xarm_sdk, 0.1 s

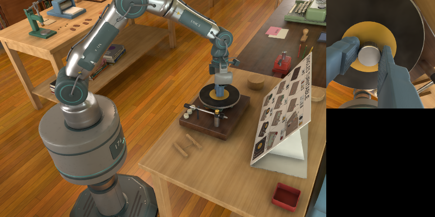R 592 209 108, 2 -12 -99, 21 -97 12, 33. Base. Camera 662 -810 876, -24 73 -63, 97 23 -10
arm.set_servo_cartesian([591.6, 209.2, 108.2, 172.9, 0.3, 12.1])
arm.set_gripper_position(308)
base.move(0.0, 0.0, 0.0)

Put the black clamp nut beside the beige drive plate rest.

arm.set_servo_cartesian([591.3, 210.0, 112.2, 172.9, 0.2, 14.7])
arm.set_gripper_position(218)
base.move(-0.1, 0.0, 0.0)
